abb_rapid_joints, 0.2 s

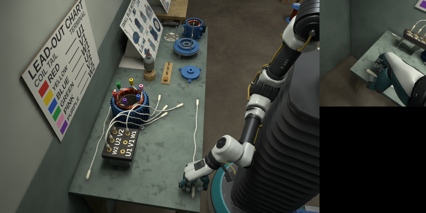R joints -12 7 95 -26 -54 82, 392 -340 12, 29 12 -95, 47 -88 3, 14, tips 17 27 107, 17 67 108, 6 44 74, -9 40 66, -21 39 60. Torso joints 458. Base. Camera 752 -300 911, -58 -28 -77, -44 90 0
MoveAbsJ [-11.7,7.3,94.6,-26.5,-53.5,81.7], vmax, fine, tool0;
g_MoveTo 13.6;
Set_thumb [17.1,26.8,106.5];
Set_index [17.5,67.0,108.0];
Set_middle [5.9,43.8,73.8];
Set_ring [-9.5,40.5,66.4];
Set_little [-21.3,39.3,59.6];
Set_torso [458.1];
Set_base [0.0,0.0,0.0];

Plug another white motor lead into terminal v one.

MoveAbsJ [-11.1,7.0,92.6,-27.3,-52.2,82.6], vmax, fine, tool0;
Set_index [17.2,67.2,107.7];
Set_middle [5.8,44.1,73.7];
Set_ring [-9.5,40.6,66.4];
Set_little [-21.1,39.4,59.1];
Set_base [-0.1,0.0,0.0];
